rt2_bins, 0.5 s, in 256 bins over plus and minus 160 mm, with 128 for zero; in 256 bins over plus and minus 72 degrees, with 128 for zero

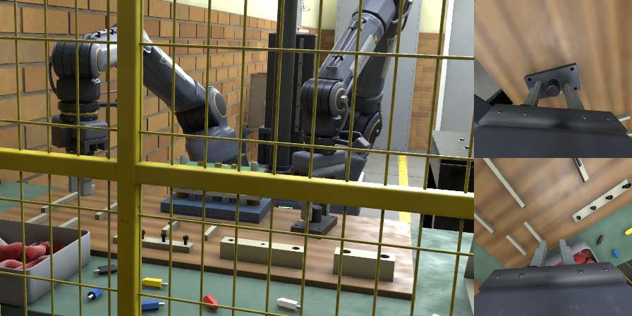R 645 -230 105, 0 0 -100, 49 87 0, 26. L 438 163 47, 0 0 -100, 87 -50 0, 45. Base. Camera 1566 296 376, -95 -25 -20, -26 96 4

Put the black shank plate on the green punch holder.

0 128 128 128 128 128 128 195 128 128 128 128 128 128 248 128 128 128
